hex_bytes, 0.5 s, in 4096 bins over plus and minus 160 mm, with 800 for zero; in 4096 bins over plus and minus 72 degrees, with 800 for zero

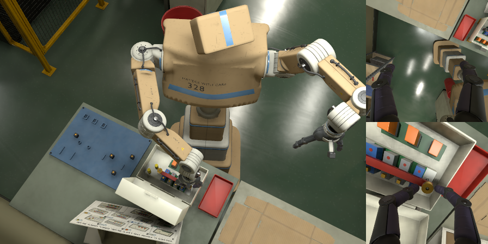R 4 1609 450, -1 100 0, 100 1 -9, 29, tips 0 -23 145, 0 22 146. L 449 1201 471, 0 100 0, -100 0 8, 126, tips 0 75 146, 0 -74 147. Base. Camera 1718, -1 90 43, 100 1 0

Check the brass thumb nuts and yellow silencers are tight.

8217BA6B98028027E4BC28008008008007F4808800800800800800800000800800800800800800800800800
